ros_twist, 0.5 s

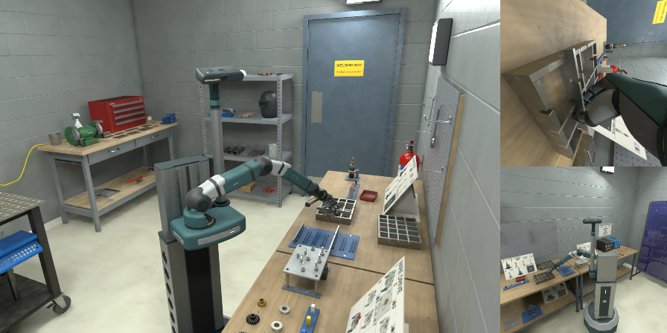R 142 794 48, 53 38 -76, -59 81 0, 11, tips 15 34 125, 21 60 125, 4 60 125. Base. Camera 1303 -534 900, -79 52 -32, 55 83 -3

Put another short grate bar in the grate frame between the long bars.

twist: {linear: {x: -0.002, y: -0.001, z: 0.003}, angular: {x: 0.00, y: 0.00, z: 0.00}}
gripper: {position: 0.000}
thumb: {thumb_x: 0.000, thumb_y: 0.011, thumb_z: -0.005}
index: {index_x: 0.000, index_y: -0.007, index_z: -0.003}
middle: {middle_x: 0.000, middle_y: -0.004, middle_z: -0.003}
cmd_vel: {linear: {x: 0.000, y: 0.000}, angular: {z: 0.000}}
